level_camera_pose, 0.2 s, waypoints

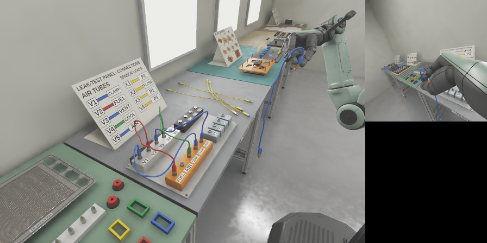R 381 203 666, -29 52 -80, -95 -23 20, 0, tips 20 46 148, 22 71 150, 8 53 76, -13 51 67. Base. Camera 1410, -1 55 84, 100 2 0
R595551416471552420405477520000t500500500i500500500m500500500r500500500 B500500500

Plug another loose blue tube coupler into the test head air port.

R595551416471553420405477520000t503525489i505474489r500500501
